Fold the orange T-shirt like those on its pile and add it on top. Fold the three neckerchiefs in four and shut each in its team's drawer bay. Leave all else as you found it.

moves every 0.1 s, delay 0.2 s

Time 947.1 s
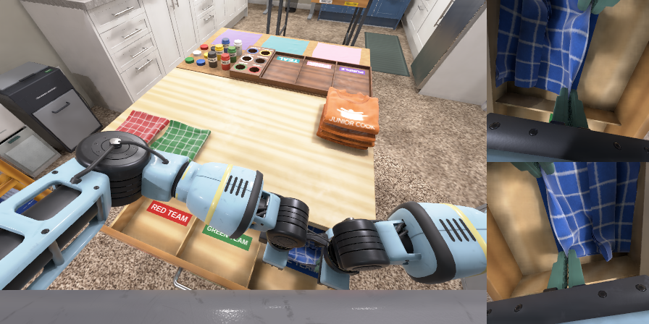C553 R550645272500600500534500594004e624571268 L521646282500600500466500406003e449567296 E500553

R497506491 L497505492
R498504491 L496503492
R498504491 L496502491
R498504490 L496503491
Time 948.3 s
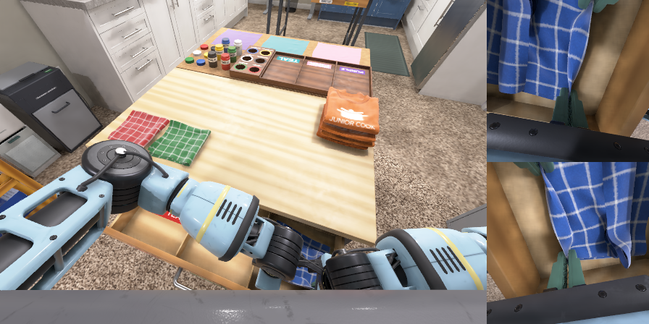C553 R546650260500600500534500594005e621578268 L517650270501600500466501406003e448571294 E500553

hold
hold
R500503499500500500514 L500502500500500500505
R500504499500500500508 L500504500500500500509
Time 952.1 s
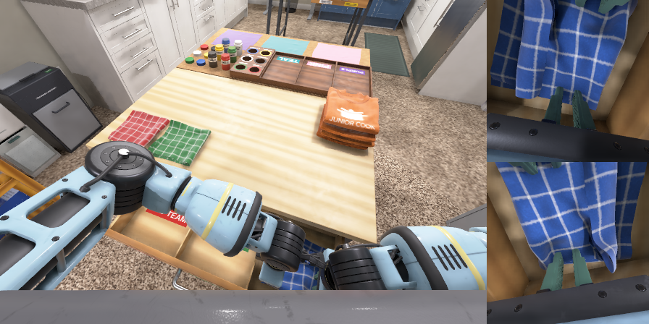C553 R549651264500600502534498594027e623576267 L520651275501600502466502406026e449571295 E500553

R503506507 L502508506
R503506506500500500510 L502508505500500500510
R504506508 L503508507
R504506508501501499511 L503508507501500499511
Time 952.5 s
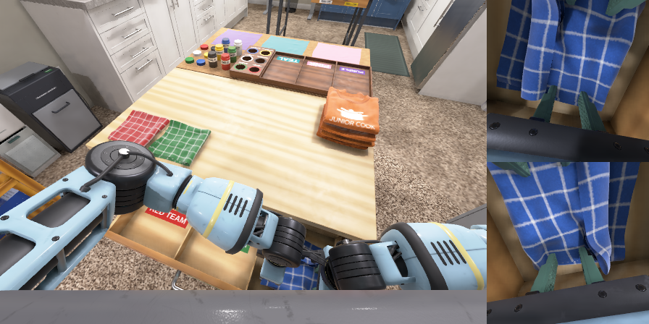C553 R550651266500600501534499594045e624575267 L521651277501600501465501406045e450571295 E500553

R504506509 L504507509
R504506509501500500509 L504507508501499499509
R505506510 L504507509
R505505510501500499510 L504507508501500499510e504500499
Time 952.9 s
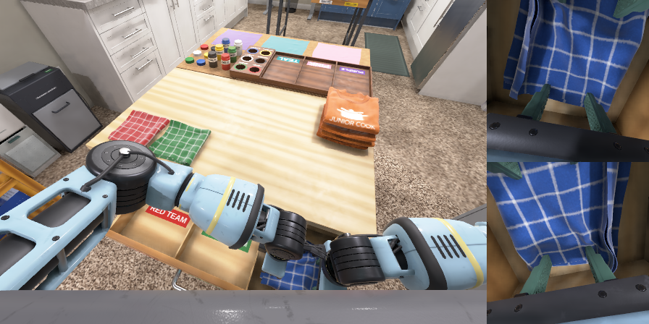C553 R551651269500600501534499594065e625573267 L522651280501600501465501406065e450570295 E500553

R504505509 L504507508
R503505507501501499511 L503507506501499499510
R503505506 L502507506
R502505505501500500510 L501508505502500499510
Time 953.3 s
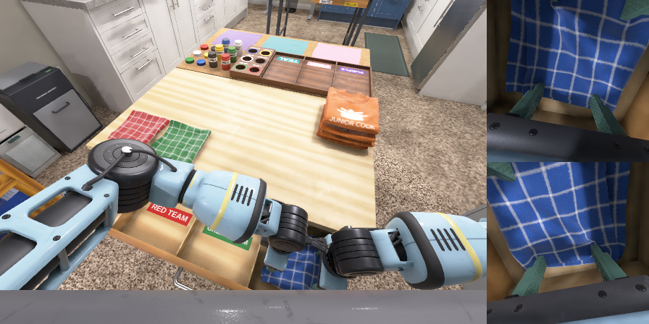C553 R552651273500600501534499594084e625572267 L523651283501600500465501406084e451570295 E500553

R502505505 L501507504
R502504503
R502500503 L500503502
R502494503 L500497502
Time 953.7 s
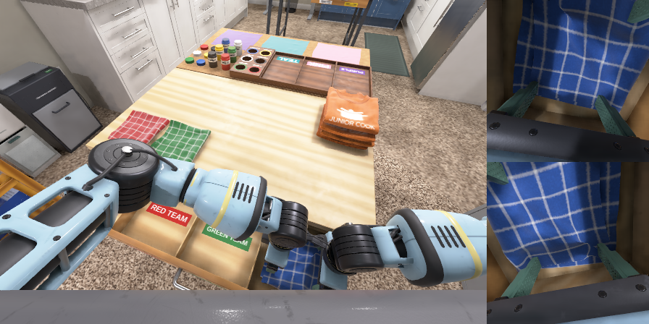C553 R552651274500600501534499594093e625572267 L523651284501600501465501406094e452570295 E500553

R500485502 L499487502
R498476500 L499476501
R499472499 L499471500
R500472499e503485504 L499472500
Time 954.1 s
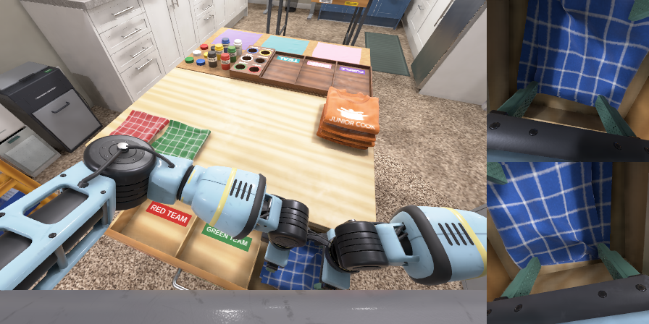C553 R552645274500600502534498594094e626570267 L523645285501600502466502406094e450567296 E500553

R500483500 L500482500
R500494500
hold
hold
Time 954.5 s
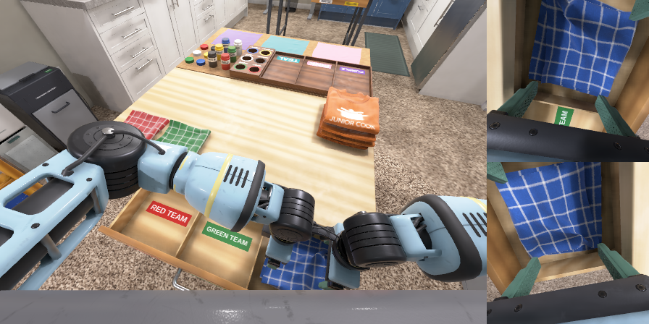C553 R552637274500600502534498594094e627565268 L523637284501600502465503406094e449562297 E500553

R500488502500499500495 L499488501499499500495e500490502
R500475504499499500491 L498476502499498501490
R499471505499499500500 L498472504
R499475505499498500495 L497475504499499500496
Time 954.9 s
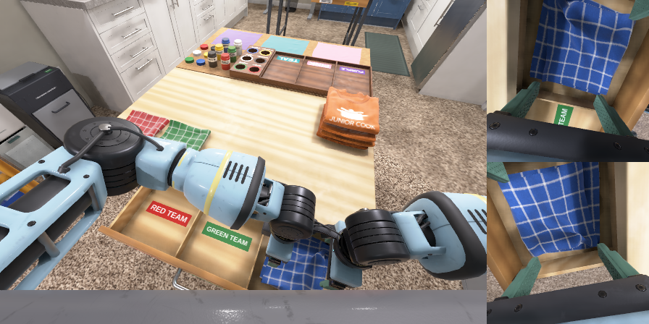C553 R552632275500600501533499594085e628562268 L522632285501600502467502406084e448559298 E500553

R499479507 L498478506499498500500
R500482509499498500495 L499482507499497500495
R500486512499493500500 L499486508499493500500
R499490516500487500495 L499489509500488501495
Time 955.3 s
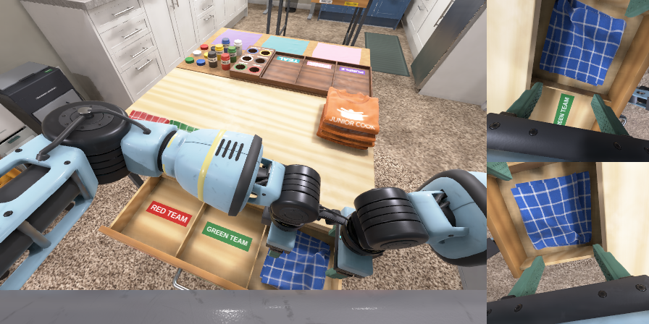C553 R552622278500600500531500595075e628557270 L522622287501600500470501405075e446554299 E500553

R500490523500485500500 L499490511500485501500
R501490528500485500495 L500490512500485500495
R501492532500485500500 L500491514500485500500
R501493535500485500495e494490509 L500493516500485500495e498494501
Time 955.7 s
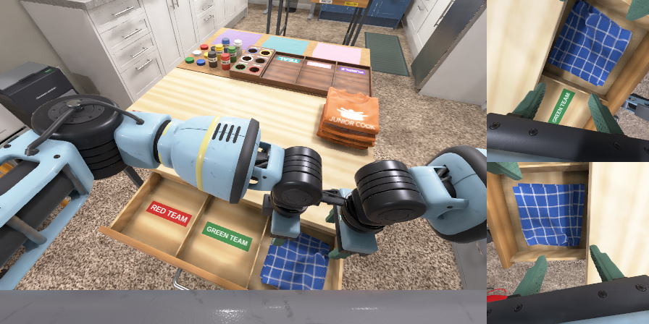C553 R552617287500600500510500599065e627554272 L521618292500600500490500401066e445552299 E500553

R500494537500485500500 L498494517500485500500
R498495537501485500495 L497495516500485500495
R497497535501485500500 L497496515500485500500
R496499534501485500500 L497498515500485500500
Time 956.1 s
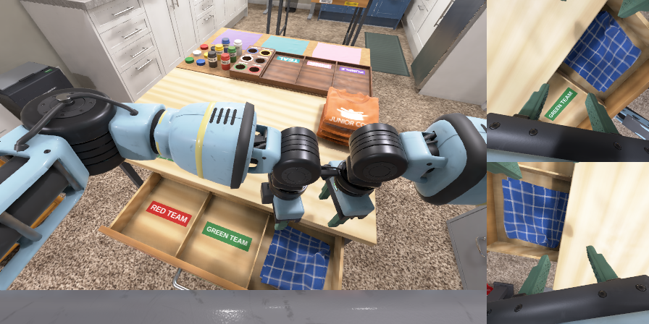C553 R551614303500600500487500599055e623551276 L520614299500600500513500401056e444550300 E500553

R492500532501485500500 L497499515501485500500
R489500530501484501497 L496500516501484501496
R488500529501483501507e483497514 L494501516501483501500
R487499529501483501500 L493501516501483501500
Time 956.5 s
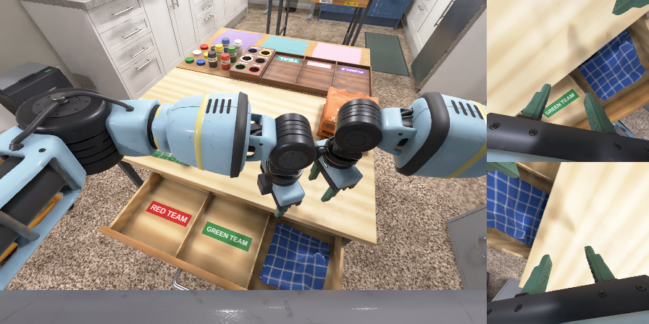C553 R548614317499600500464499593052e617551282 L519614306499600501536501407052e443550300 E500553

R484499530502483501500 L492500517501483501500
R482499530502483501496 L492500517501483501497
R480499531502483501500 L491500517502483500507
R479500531501483501500 L490500516502484501500e495496501
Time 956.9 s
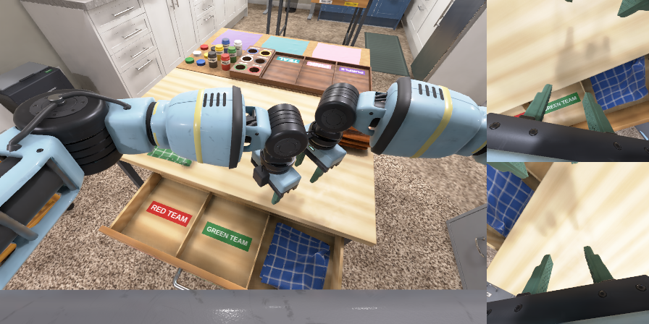C553 R541614330498600502441497581048e608551289 L515614313497600502559503419049e441550300 E500553

R476501530501483501500 L489501516501484501500e496496501
R474501531502484501497 L489501517501483501496
R472501531502484501500 L488501518501483501500
R471502529502483501500 L487501517501483501496
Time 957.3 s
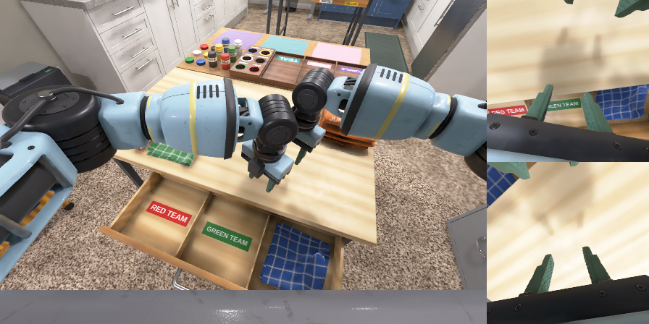C553 R531614344495600502422495563045e594551296 L511614320496600503578505437047e439549300 E500553

R468503530502483501500e455499511 L486502518501483501500
R469504527502485501500 L487503517501485501500
R480502517501490500500 L491503510501491500500
R494501505501496500503 L497501503
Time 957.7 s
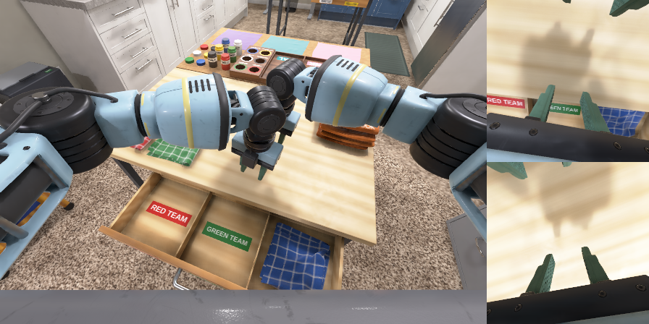C553 R519615355494600502411493544045e579552300 L506615327494600503590507456043e437550300 E500553

R501500500501500500500
hold
R500500500500500500495
hold
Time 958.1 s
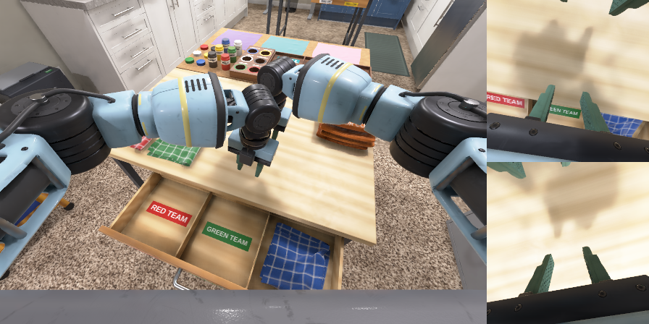C553 R516615358494600503408493539048e572552301 L504616329494600503592507461043e436550300 E500553

R500500500
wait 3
B501503500
B503508500
B506514500
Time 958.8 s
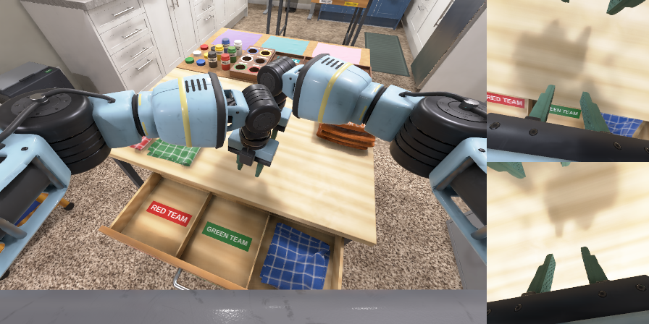C553 R516615358493600503408493539043e571552301 L504616329494600503592507461043e436550300 E500553

B508520500
B509525500
B510528500
B511531500
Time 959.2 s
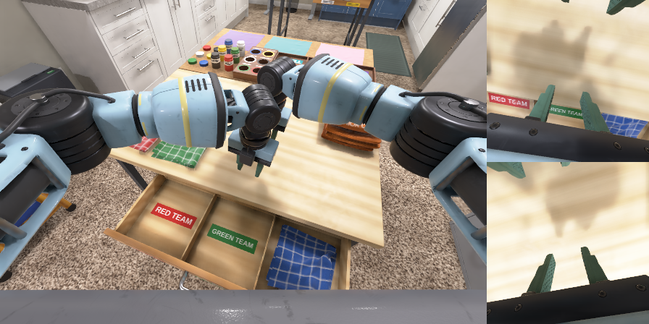C553 R516615358493600503408493539043e570552301 L504616329493600503592507461043e435550300 E500553

B513534500
B513535500
B513535500
R500500500 B513534500
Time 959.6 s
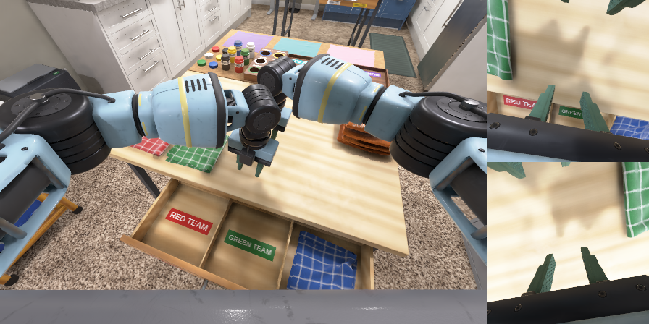C553 R516615358493600503408493539043e570552301 L504616329493600503592507461043e434550301 E500553

B512533500
B511531500
B510527500
B509523500
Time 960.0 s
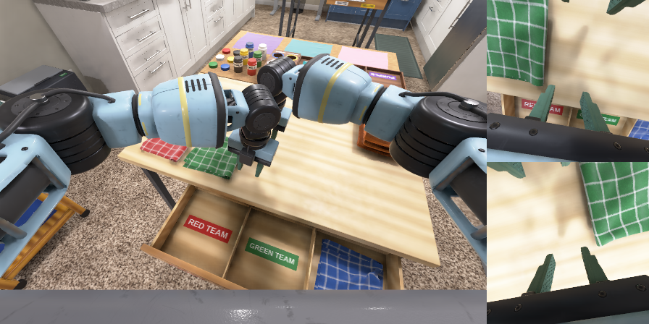C553 R516615358493600503408493539043e572552300 L504616329494600503592507461043e436550300 E500553

B507518500
B505513500
B503507500
hold
